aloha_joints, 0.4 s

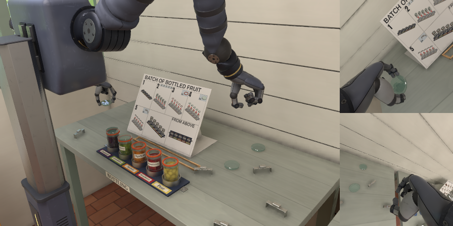R joints -9 132 -39 131 16 -25 126, 371 -471 321, 0 0 -100, 91 -42 0, 6, tips 18 32 106, 18 62 108, 6 43 74, -10 40 66, -21 39 59. L joints 64 84 -116 121 2 -30 82, 372 350 143, 1 0 -100, -98 18 -1, 53, tips 15 -12 125, 24 -79 125, 7 -81 125, -10 -43 56, -22 -42 51. Torso joints 919. Base. Camera -391 -964 700, 62 68 -40, 72 -69 -6
[1.122, 1.460, -2.028, 2.106, 0.038, -0.526, 1.438, 0.55, 0.015, -0.012, 0.125, 0.024, -0.079, 0.125, 0.007, -0.081, 0.125, -0.010, -0.043, 0.056, -0.022, -0.042, 0.051, -0.160, 2.299, -0.680, 2.289, 0.276, -0.445, 2.205, 0.06, 0.018, 0.032, 0.106, 0.018, 0.062, 0.108, 0.006, 0.043, 0.074, -0.010, 0.040, 0.066, -0.021, 0.039, 0.059, 0.919, 0.000, 0.000, 0.000]

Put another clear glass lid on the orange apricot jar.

[1.080, 1.328, -2.080, 2.296, -0.086, -0.750, 1.478, 0.40, 0.016, -0.024, 0.123, 0.023, -0.074, 0.125, 0.007, -0.075, 0.124, -0.011, -0.044, 0.055, -0.021, -0.042, 0.051, -0.165, 2.292, -0.677, 2.285, 0.274, -0.448, 2.204, 0.06, 0.018, 0.032, 0.106, 0.018, 0.063, 0.108, 0.006, 0.043, 0.075, -0.010, 0.040, 0.066, -0.022, 0.039, 0.059, 0.921, 0.000, 0.000, 0.000]
